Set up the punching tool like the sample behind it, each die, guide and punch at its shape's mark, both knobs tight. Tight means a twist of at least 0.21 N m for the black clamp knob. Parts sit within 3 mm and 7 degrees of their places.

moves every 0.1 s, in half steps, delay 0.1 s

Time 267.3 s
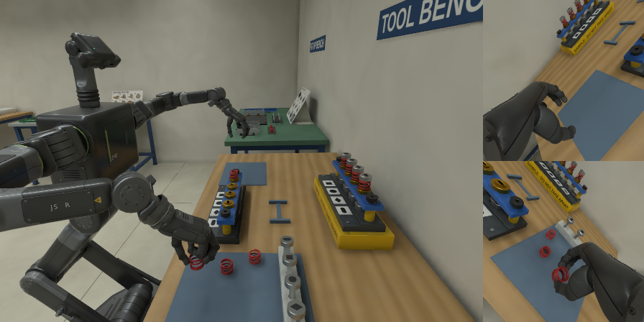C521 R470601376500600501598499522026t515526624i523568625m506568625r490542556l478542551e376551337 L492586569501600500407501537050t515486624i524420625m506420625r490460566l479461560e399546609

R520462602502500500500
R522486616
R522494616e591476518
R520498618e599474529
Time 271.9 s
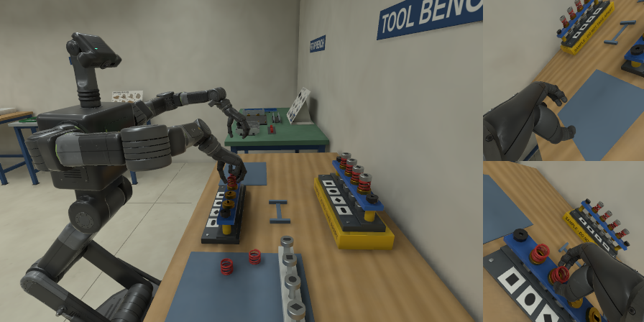C521 R487602472501600503597498522031t516524624i524570625m506570625r490543556l478542551e447543387 L492586569501600500407501537050t515486624i524420625m506420625r490460566l479461560e399546609

Rt500494500i500505500m500505500r500498503l501498502
Rr500497504l500499502
Rr500498506l500499504
Rl500499503
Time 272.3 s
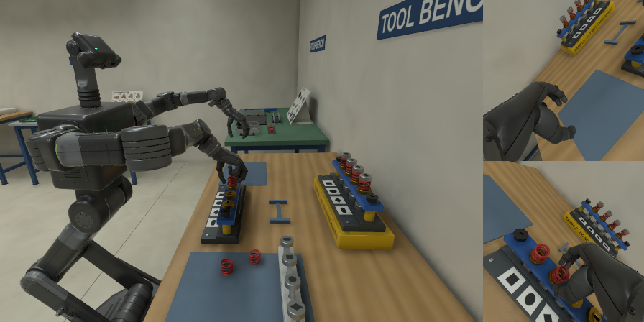C521 R487602472502600504597498522041t515519624i524575625m506575625r490540560l478541554e447543387 L492586569501600500407501537050t515486624i524420625m506420625r490460566l479461560e399546609

R498484498m500501500l501498504
R497460496r500500502
R499444476t500498500i500501500m500501500r500500502l501499503
R497446444m500501500r500500502l500500502
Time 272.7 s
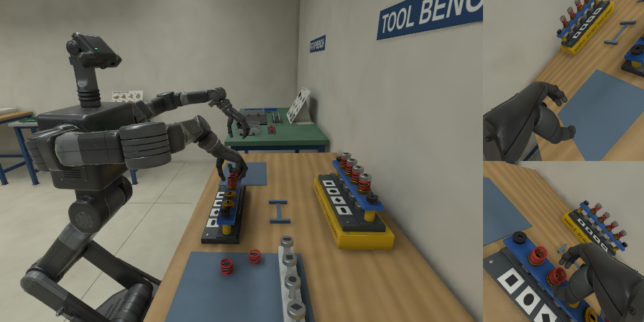C521 R487596471502600503597498522043t515518624i524576625m506576625r490540564l479539558e446540386 L492586569501600500407501537050t515486624i524420625m506420625r490460566l479461560e399546609

R496466412498500500500i500501500r500500502e458478425
R498492393l500500501
R497508385
R495518386
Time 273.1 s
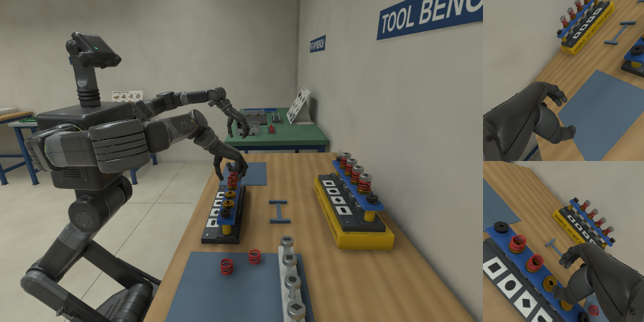C521 R486593452502600503597498522045t515517624i524576625m506577625r490540566l479539559e436539369 L492586569501600500407501537050t515486624i524420625m506420625r490460566l479461560e399546609

R497518389
R497518389498500502500e430512429
R495520388
R495518388
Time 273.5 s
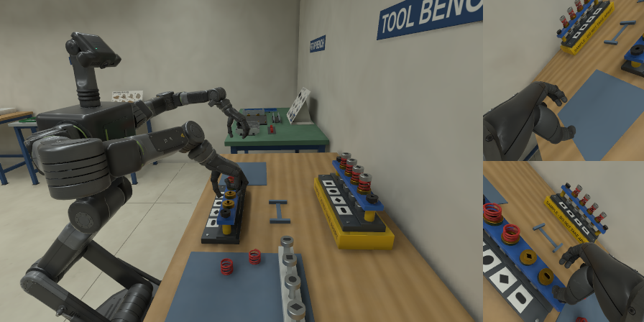C521 R486596430501600502597499522045t515517624i524577625m506577625r490540566l479539559e422542354 L492586569501600500407501537050t515486624i524420625m506420625r490460566l479461560e399546609

R495520388498500500500
R497518385
R497520385
R495522388
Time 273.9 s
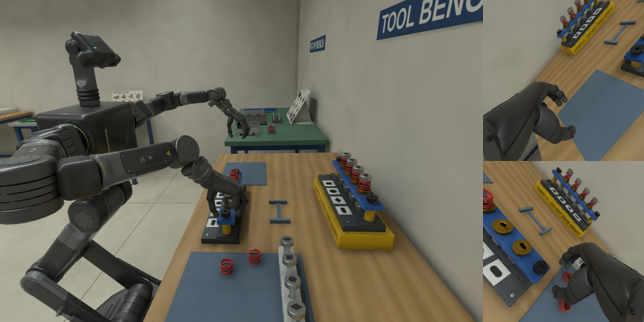C521 R485601407501600501597499522045t515517624i524577625m506577625r490540566l479539559e407547344 L492586569501600500407501537050t515486624i524420625m506420625r490460566l479461560e399546609

R496530396498500500500
R498544409
R499556436e472512490
R500556468e489508495
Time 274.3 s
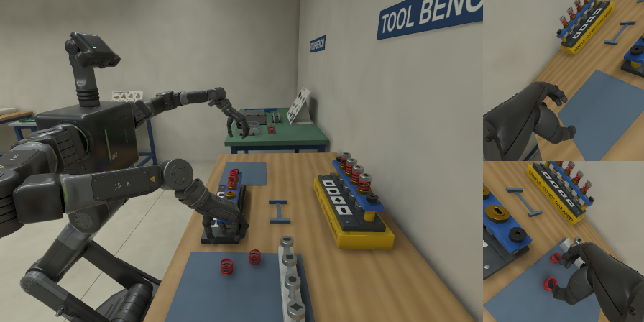C521 R485609389501600500597499522045t515517624i524577625m506577625r490540566l479539559e397550340 L492586569501600500407501537050t515486624i524420625m506420625r490460566l479461560e399546609

R499538492
R500516500
hold
R498500500
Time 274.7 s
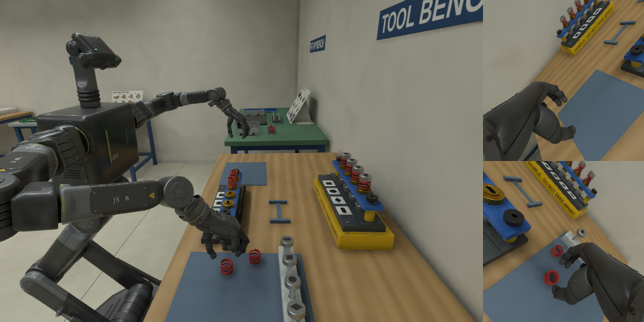C521 R485614388501600500597499522045t515517624i524577625m506577625r490540566l479539559e397551340 L492586569501600500407501537050t515486624i524420625m506420625r490460566l479461560e399546609

hold
R498502500
R500508500
R500518500
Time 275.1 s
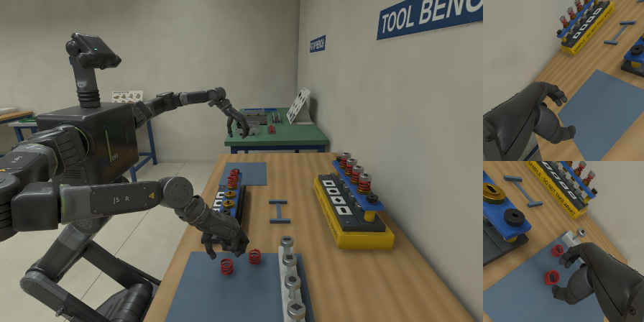C521 R485615388501600500597499522045t515517624i524577625m506577625r490540566l479539559e397551340 L492586569501600500407501537050t515486624i524420625m506420625r490460566l479461560e399546609

R500528500
R500534500
R500532500
R498526500
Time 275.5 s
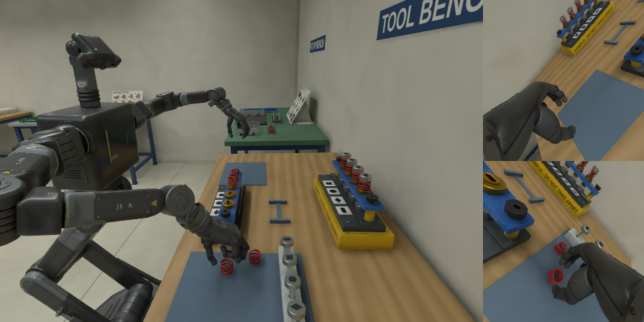C521 R485621388501600500597499523045t515517624i524577625m506577625r490540566l479539559e398553341 L492586569501600500407501537050t515486624i524420625m506420625r490460566l479461560e399546609

R500516500
R500510500
R500504498
hold
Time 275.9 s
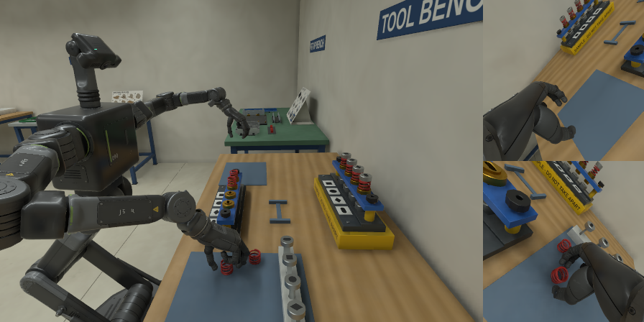C521 R485624389501600500597499522045t515517624i524577625m506577625r490540566l479539559e399554341 L492586569501600500407501537050t515486624i524420625m506420625r490460566l479461560e399546609

hold
Rt500502500i500498500m500498500
Rt500508500i500492500m500492500
Rt500511500i500488500m500489500
Rt500510500i500490500m500490500
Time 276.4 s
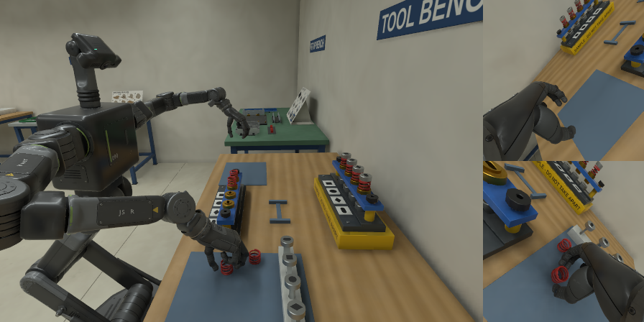C521 R485624388501600500597499522031t515523624i524569625m506569625r490540566l479539559e399554341 L492586569501600500407501537050t515486624i524420625m506420625r490460566l479461560e399546609

Rt500501500i500495500m500495500
Rt500501499i499499499m500500499
Rt500508498i499497498m500498498r500500498l500501498
Rt501514497i499495498m500496498r500500497l501500497
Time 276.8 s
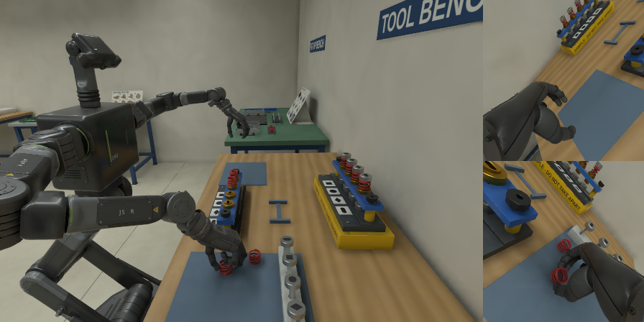C521 R485624388501600500597499522028t515524624i524567625m506567625r490540565l479539559e399554341 L492586569501600500407501537050t515486624i524420625m506420625r490460566l479461560e399546609

Rt501514497i499494499r500500497l501500497
Ri499493499m500494498r500500497l501501497
Rr500500497l501500498
R500496500r500500497l500500498
